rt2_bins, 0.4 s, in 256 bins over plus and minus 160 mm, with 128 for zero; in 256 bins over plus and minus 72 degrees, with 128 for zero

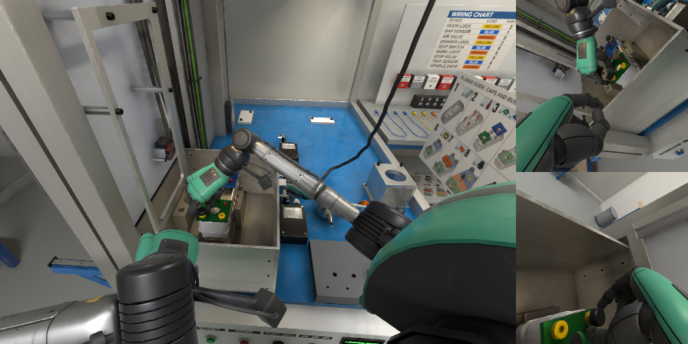R 523 -194 980, 32 11 -94, -14 99 7, 14, tips 16 27 125, 15 67 126, 7 44 63, -10 42 56, -22 42 51. L 319 -63 1072, 26 25 -93, -83 55 -9, 0, tips 33 -78 95, 29 -110 121, 5 -40 64, -10 -37 59, -22 -38 54. Base. Head -36 36. Camera 84 -52 1436, 65 -47 -60, -58 -81 2

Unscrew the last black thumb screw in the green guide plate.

0 129 128 128 128 147 43 215 127 129 127 128 127 128 128 129 134 128 126 134 128 126 131 128 128 128 128 128 128 255 128 128 128 128 128 128 128 128 128 128 128 128 128 128 128 128 128 128 128 128
